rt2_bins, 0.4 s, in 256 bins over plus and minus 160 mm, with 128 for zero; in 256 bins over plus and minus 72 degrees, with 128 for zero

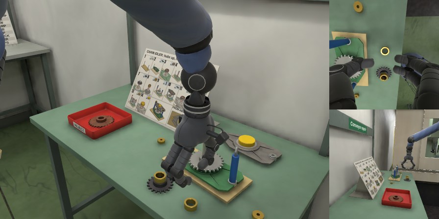R 78 -751 110, 0 1 -100, -74 68 0, 47, tips 0 -35 159, 15 34 160, -15 34 160. Base. Camera -477 -731 562, 90 8 -44, 9 -100 0

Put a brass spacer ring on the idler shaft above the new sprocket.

0 126 129 92 128 128 128 177 128 128 128 128 128 128 128 128 128 128 128 128
